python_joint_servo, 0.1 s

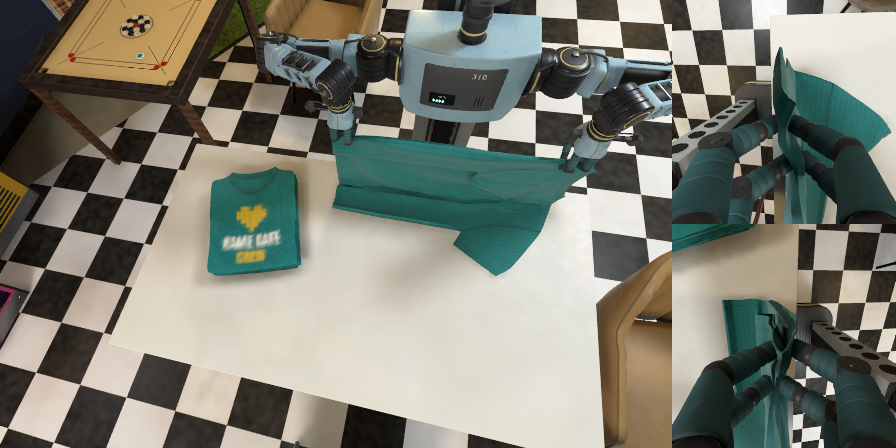R joints 89 90 -59 143 121 -111 -121, 246 -284 245, -13 0 -99, -99 0 13, 0, tips 18 -7 129, 19 9 129, -19 1 126, -19 -16 128. L joints 88 91 -58 143 -60 111 57, 248 291 245, -12 0 -99, 99 0 -12, 0, tips 19 7 130, 19 -8 130, -19 5 127, -19 20 129. Torso joints 660. Base. Camera 870 -95 1064, -39 -17 -91, -21 97 -10
right.servo_j([1.556, 1.575, -1.037, 2.498, 2.115, -1.938, -2.116])
right.gripper.move(0.000)
right.move_thumb(0.018, -0.007, 0.129)
right.move_index(0.019, 0.009, 0.129)
right.move_middle(-0.019, 0.001, 0.126)
right.move_ring(-0.019, -0.016, 0.128)
left.servo_j([1.534, 1.592, -1.020, 2.489, -1.043, 1.945, 0.993])
left.gripper.move(0.000)
left.move_thumb(0.019, 0.007, 0.130)
left.move_index(0.019, -0.008, 0.130)
left.move_middle(-0.019, 0.005, 0.127)
left.move_ring(-0.019, 0.020, 0.129)
torso.move(0.660)
base.move(0.000, 0.000, 0.000)

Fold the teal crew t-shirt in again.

right.move_thumb(0.018, 0.021, 0.111)
right.move_index(0.019, -0.030, 0.098)
right.move_middle(-0.019, -0.027, 0.102)
right.move_ring(-0.019, 0.016, 0.108)
left.servo_j([1.535, 1.593, -1.021, 2.488, -1.043, 1.946, 0.992])
left.move_thumb(0.019, -0.021, 0.111)
left.move_index(0.019, 0.031, 0.099)
left.move_middle(-0.019, 0.035, 0.098)
left.move_ring(-0.019, -0.017, 0.107)
